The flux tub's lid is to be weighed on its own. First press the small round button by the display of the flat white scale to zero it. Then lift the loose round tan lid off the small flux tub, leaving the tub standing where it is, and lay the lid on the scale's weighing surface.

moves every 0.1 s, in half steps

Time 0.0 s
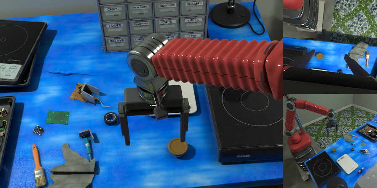C548 R495714395500600500400500496128

R500498500500500500460
R503498506500500500460
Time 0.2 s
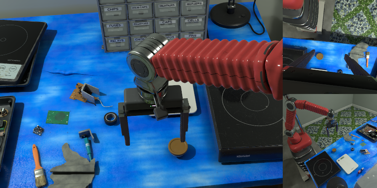C548 R495714395500600500400500496128

R508500517500500500460
R514506536502500500500
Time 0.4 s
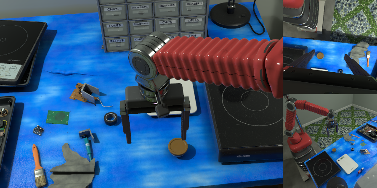C548 R495714397500600500400500496127

R522510553
R530514570502500500460
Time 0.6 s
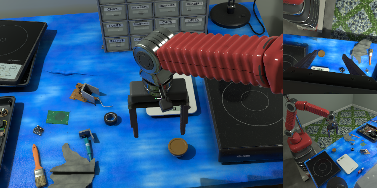C548 R497716402500600500400500496109

R536518585502500500460
R539520593502500500460
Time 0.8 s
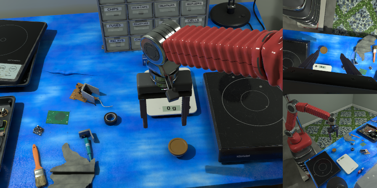C548 R502718414500600501400500496087

R539522593504500500460
R537522593504500500460
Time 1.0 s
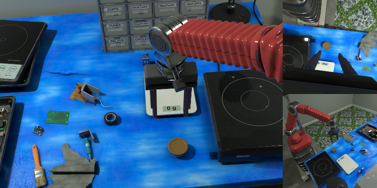C548 R505720421499600501400499496073

R537520593504500499460
R539522593504500499460
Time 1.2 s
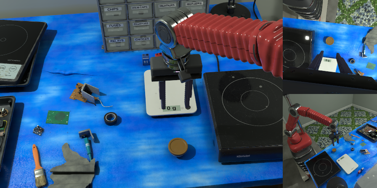C548 R510724434500600503400500496051

R539524593504500500460
R537532589504500500460
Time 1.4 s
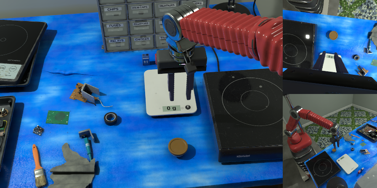C548 R515727444499600503400500496033

R534544583504500500463
R529560572
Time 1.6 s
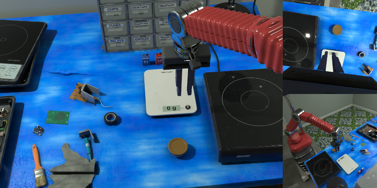C548 R518733453499600504400500496015

R527574562
R518580547504500499500
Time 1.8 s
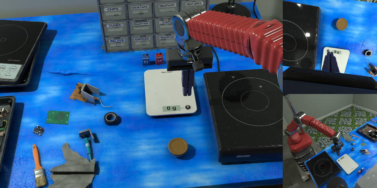C548 R521741459500600504400500496000

R512578530
R506568517
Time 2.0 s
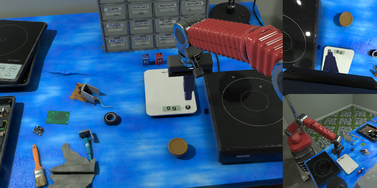C548 R522750462500600505400500496000

R505556509
R501540504
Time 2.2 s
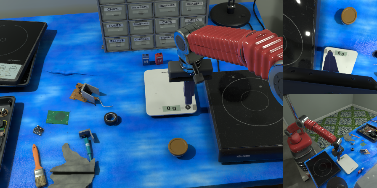C548 R522756463500600505400500496000

R500526500
R500514500
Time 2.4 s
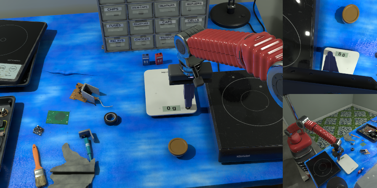C548 R522759463500600505400500496000

hold
hold
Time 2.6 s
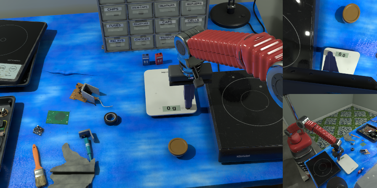C548 R522759463500600506400500496000

hold
hold
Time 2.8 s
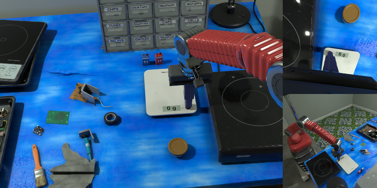C548 R522759463500600506400500496000

hold
R498494498
